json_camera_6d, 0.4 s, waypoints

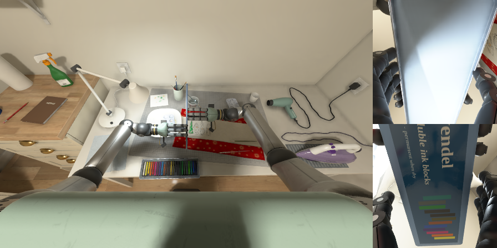R 20 -50 681, -100 1 0, 0 2 -100, 126, tips 0 -74 145, 23 72 147, 0 72 147, -23 72 147. L -8 31 679, 100 0 0, 0 -1 100, 112, tips 0 69 144, 23 -61 147, 0 -61 147, -23 -61 146. Base. Head 0 56. Camera 1483, 0 -56 -83
{"right": {"position": [0.020, -0.050, 0.681], "rotation": [0.007, 1.000, 0.024, -0.002, 0.024, -1.000], "gripper": 0.126, "thumb": [0.000, -0.074, 0.145], "index": [0.023, 0.072, 0.147], "middle": [0.000, 0.072, 0.147], "ring": [-0.023, 0.072, 0.147]}, "left": {"position": [-0.008, 0.031, 0.679], "rotation": [0.002, 1.000, 0.012, -0.001, -0.012, 1.000], "gripper": 0.112, "thumb": [0.000, 0.069, 0.144], "index": [0.023, -0.061, 0.147], "middle": [0.000, -0.061, 0.147], "ring": [-0.023, -0.061, 0.146]}, "base": [0.000, 0.000, 0.000], "head": [0.001, 0.976]}

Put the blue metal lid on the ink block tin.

{"right": {"position": [0.007, -0.050, 0.680], "rotation": [0.005, 1.000, 0.024, -0.005, 0.024, -1.000], "gripper": 0.126, "thumb": [0.000, -0.074, 0.145], "index": [0.023, 0.072, 0.147], "middle": [0.000, 0.072, 0.147], "ring": [-0.023, 0.072, 0.147]}, "left": {"position": [-0.008, 0.030, 0.679], "rotation": [0.002, 1.000, 0.013, -0.001, -0.013, 1.000], "gripper": 0.097, "thumb": [0.000, 0.054, 0.147], "index": [0.023, -0.053, 0.148], "middle": [0.000, -0.054, 0.148], "ring": [-0.023, -0.054, 0.147]}, "base": [0.000, 0.000, 0.000], "head": [0.003, 0.976]}
